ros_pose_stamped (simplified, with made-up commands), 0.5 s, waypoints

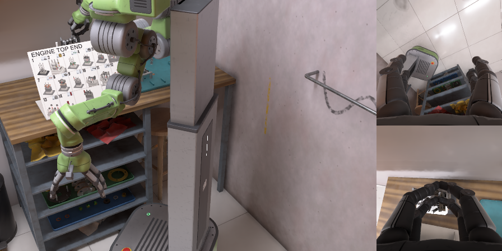R 645 -441 1047, 58 -21 -79, -53 -83 -17, 0, tips 18 -4 145, 18 5 145, -18 5 145, -18 -8 146. L 96 468 924, 0 0 -100, 93 37 0, 126, tips 18 74 147, 18 -74 147, -18 -74 147, -18 74 147. Base. Camera -506 1272 1782, 26 -80 -54, -95 -32 2
right_pose: {position: {x: 0.6454, y: -0.4406, z: 1.0474}, orientation: {x: 0.900, y: -0.292, z: 0.325, w: 0.012}}
right_gripper: {position: 0.0000}
right_thumb: {thumb_x: 0.0184, thumb_y: -0.0043, thumb_z: 0.1451}
right_index: {index_x: 0.0184, index_y: 0.0048, index_z: 0.1454}
right_middle: {middle_x: -0.0184, middle_y: 0.0054, middle_z: 0.1449}
right_ring: {ring_x: -0.0184, ring_y: -0.0078, ring_z: 0.1465}
left_pose: {position: {x: 0.0962, y: 0.4683, z: 0.9242}, orientation: {x: 0.560, y: 0.828, z: 0.000, w: 0.001}}
left_gripper: {position: 0.1261}
left_thumb: {thumb_x: 0.0184, thumb_y: 0.0740, thumb_z: 0.1466}
left_index: {index_x: 0.0184, index_y: -0.0741, index_z: 0.1465}
left_middle: {middle_x: -0.0184, middle_y: -0.0741, middle_z: 0.1465}
left_ring: {ring_x: -0.0184, ring_y: 0.0741, ring_z: 0.1465}
base: {forward: 0.0000, left: 0.0000, turn_left: 0.000}

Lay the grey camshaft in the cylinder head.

right_pose: {position: {x: 0.6423, y: -0.4438, z: 1.0434}, orientation: {x: 0.891, y: -0.306, z: 0.334, w: -0.004}}
right_thumb: {thumb_x: 0.0184, thumb_y: 0.0211, thumb_z: 0.1277}
right_index: {index_x: 0.0184, index_y: -0.0312, index_z: 0.1184}
right_middle: {middle_x: -0.0184, middle_y: -0.0304, middle_z: 0.1189}
right_ring: {ring_x: -0.0184, ring_y: 0.0316, ring_z: 0.1172}
left_pose: {position: {x: 0.0954, y: 0.4681, z: 0.9243}, orientation: {x: 0.560, y: 0.828, z: 0.000, w: 0.001}}
base: {forward: 0.0000, left: -0.0001, turn_left: 0.000}
